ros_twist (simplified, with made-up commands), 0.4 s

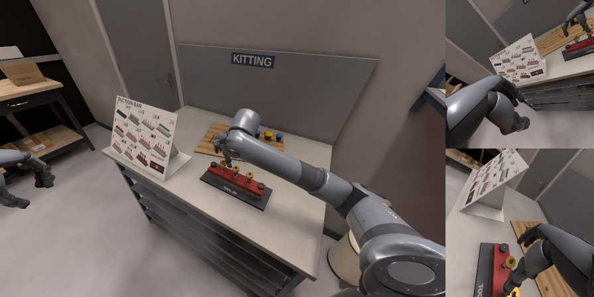R 592 -168 991, 0 0 -100, 99 14 0, 83, tips 16 -5 124, 28 91 125, 6 97 125, -13 40 66. L 450 301 1129, 0 0 -100, -96 29 0, 32, tips 17 -22 124, 26 -71 124, 6 -71 124, -13 -40 67. Base. Head -17 38. Camera 132 -25 1412, 75 -23 -62, -29 -96 0

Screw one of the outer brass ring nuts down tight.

right_twist: {linear: {x: -0.003, y: 0.002, z: 0.019}, angular: {x: -0.01, y: 0.00, z: 0.67}}
right_gripper: {position: 0.054}
right_thumb: {thumb_x: 0.001, thumb_y: 0.020, thumb_z: 0.001}
right_index: {index_x: -0.004, index_y: -0.035, index_z: -0.001}
right_middle: {middle_x: 0.000, middle_y: -0.038, middle_z: 0.000}
right_ring: {ring_x: 0.000, ring_y: 0.000, ring_z: 0.000}
left_twist: {linear: {x: 0.000, y: 0.000, z: 0.000}, angular: {x: 0.00, y: 0.00, z: 0.00}}
left_gripper: {position: 0.032}
left_thumb: {thumb_x: 0.000, thumb_y: 0.000, thumb_z: 0.000}
left_index: {index_x: 0.000, index_y: 0.000, index_z: 0.000}
left_middle: {middle_x: 0.000, middle_y: 0.000, middle_z: 0.000}
left_ring: {ring_x: 0.000, ring_y: 0.000, ring_z: 0.000}
cmd_vel: {linear: {x: 0.000, y: 0.000}, angular: {z: 0.000}}
head: {pan: 0.00, tilt: 0.00}
